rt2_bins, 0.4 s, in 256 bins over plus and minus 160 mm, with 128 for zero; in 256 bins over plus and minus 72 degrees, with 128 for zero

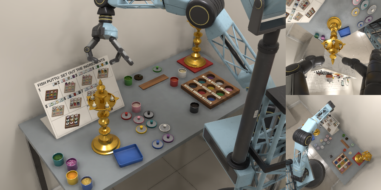R 495 590 417, -50 22 -84, -40 -92 0, 48, tips 0 -37 159, 30 118 163, 0 35 162, -30 123 159. Base. Camera -792 842 1284, 74 -25 -63, -32 -95 0

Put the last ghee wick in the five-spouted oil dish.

0 130 127 132 127 125 128 172 128 128 128 128 130 126 128 128 128 128 128 128 128 128 128
